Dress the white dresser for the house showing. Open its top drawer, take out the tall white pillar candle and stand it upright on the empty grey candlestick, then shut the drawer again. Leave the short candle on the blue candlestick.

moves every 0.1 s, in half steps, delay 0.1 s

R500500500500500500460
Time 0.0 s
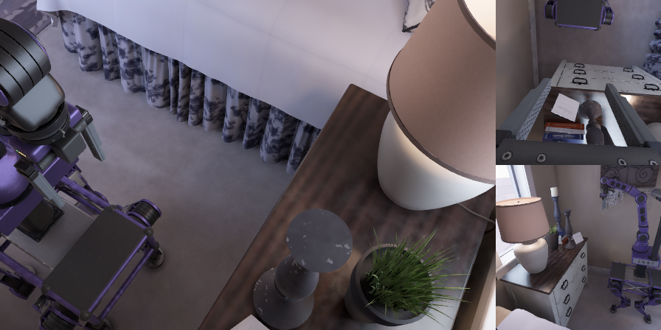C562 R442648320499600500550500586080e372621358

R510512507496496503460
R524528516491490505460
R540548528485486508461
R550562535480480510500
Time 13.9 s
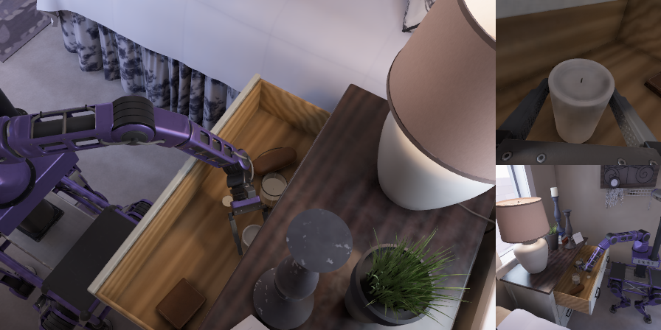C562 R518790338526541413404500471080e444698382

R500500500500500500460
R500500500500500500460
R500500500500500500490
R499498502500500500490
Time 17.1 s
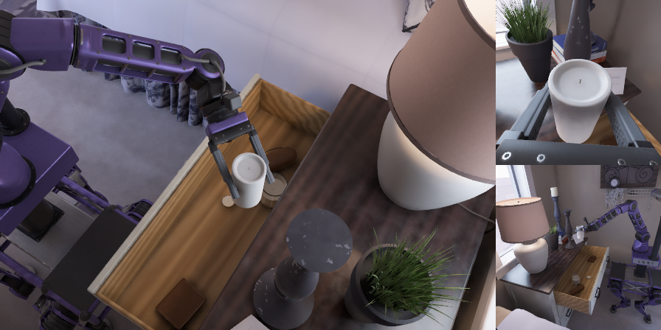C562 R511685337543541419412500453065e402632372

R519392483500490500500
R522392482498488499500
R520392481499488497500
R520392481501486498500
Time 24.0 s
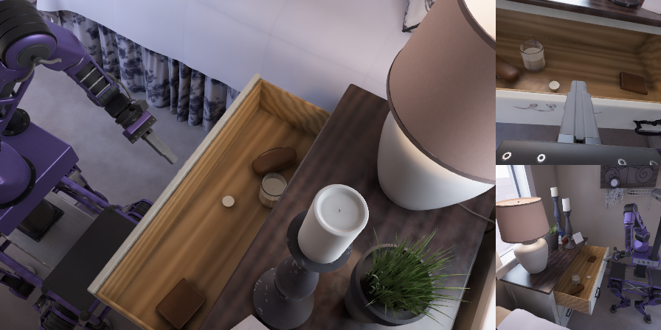C562 R458756387570552452448492415000e413643388

R484600519500500500500
R501582507
R511558501
R509530500
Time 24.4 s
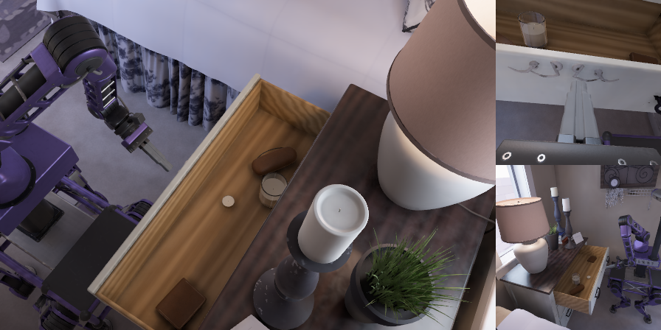C562 R455774391570552452448492415000e424658396

hold
hold
hold
R515500492
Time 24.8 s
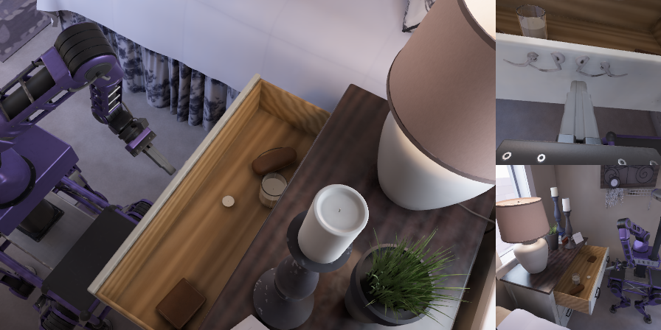C562 R456777391570552452448492415000e426661397

R531498481
R547498471
R558498465
R577500454
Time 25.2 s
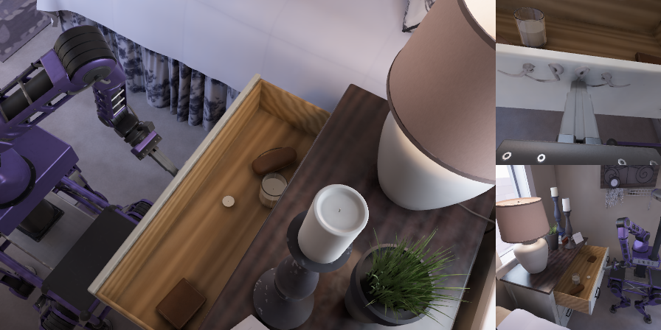C562 R463777387570553452448492415000e427660391

R588498449498500499500e514500451
R590498445
R592498446
R590498445
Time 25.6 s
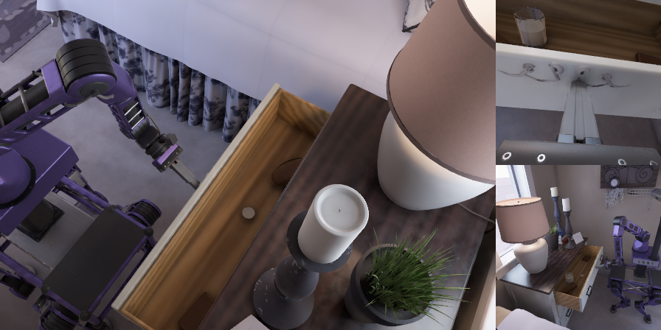C562 R478778378570553452448492415000e429660384

R590496445
R590496445
R593496444
R593496444
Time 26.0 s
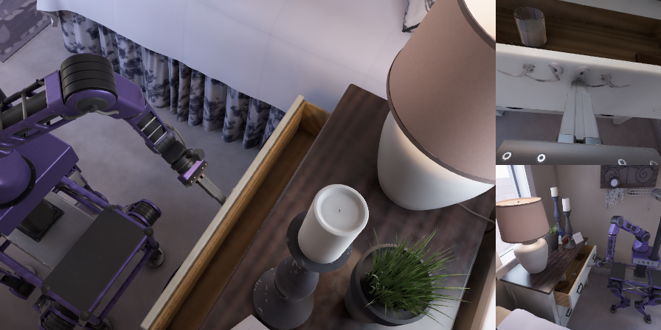C562 R497778367570553452448492415000e431661376

R590498445
R587498446
R581496450
R565496460
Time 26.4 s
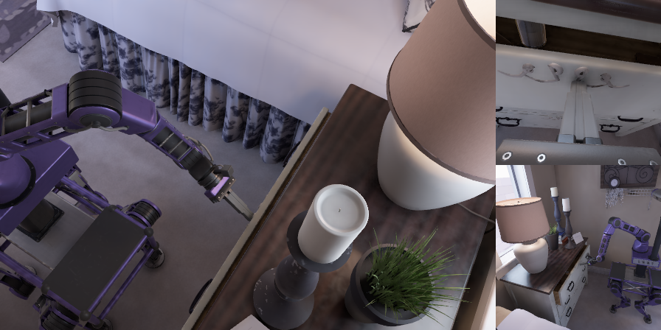C562 R516778356570553452448492415000e435666370

R547498471
R532498480e508514484
R525498485
hold
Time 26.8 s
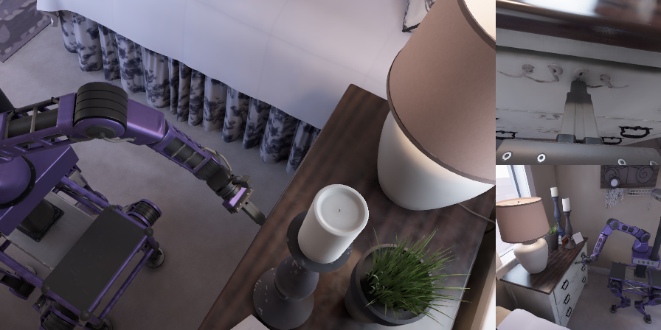C562 R526778350570553452448492415000e437669367

R502504501500500500510
R500504500500500500505
hold
hold
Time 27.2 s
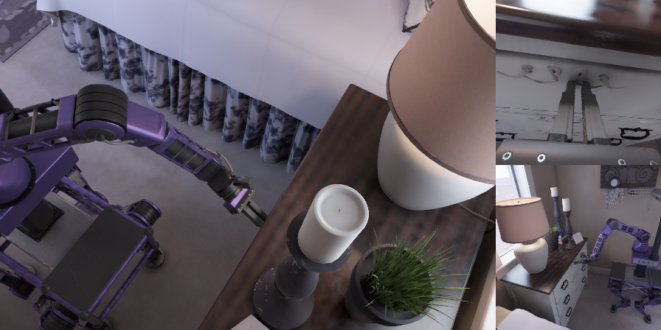C562 R527777350570553452448492415003e437669366

R500502500
R496502505
R478500514
R454496527500500500540
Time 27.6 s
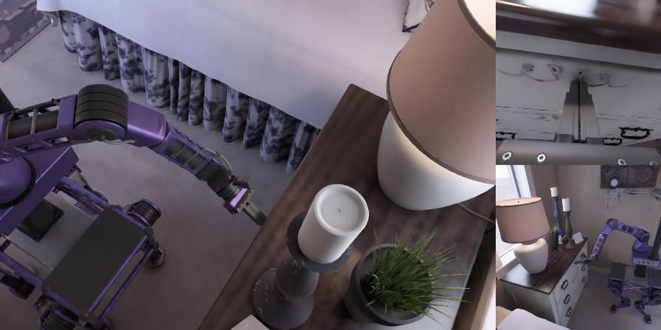C562 R525778351570553452448492415000e436669367

R433488539502500501540
R420480549500500500540
R417470549500500500540
R423464546500500500540
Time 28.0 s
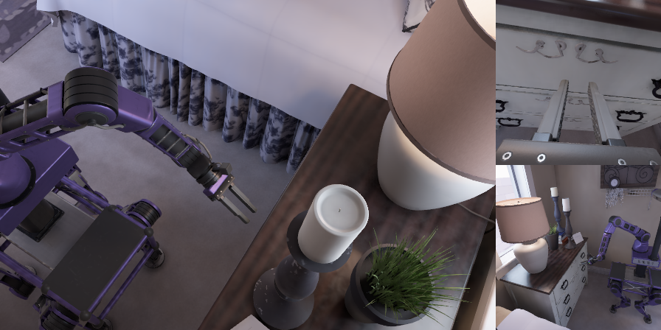C562 R510774359570553453448492415036e433663370

R440466534500502500537
R459476523
R481488511
R496496505
